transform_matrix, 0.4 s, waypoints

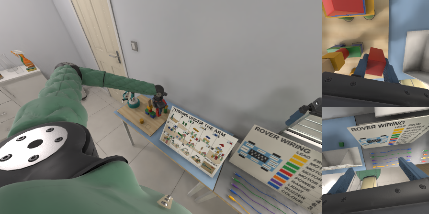R 643 -301 1157, 0 0 -100, 0 -100 0, 110. L 644 405 850, 1 0 -100, -39 -92 0, 34. Base. Head 33 44. Camera 131 46 1512, 60 39 -70, 55 -84 0
right matrix: 1.000 0.000 -0.001 0.643 0.000 -1.000 -0.002 -0.301 -0.001 0.002 -1.000 1.157; gripper: 0.110
left matrix: 0.922 -0.388 0.007 0.644 -0.388 -0.922 -0.002 0.405 0.007 -0.001 -1.000 0.850; gripper: 0.034
base: 0.000 0.000 0.000
head: 0.578 0.767

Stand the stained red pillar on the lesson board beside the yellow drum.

left matrix: 0.987 -0.162 0.006 0.555 -0.162 -0.987 -0.002 0.438 0.007 0.001 -1.000 0.830; gripper: 0.023
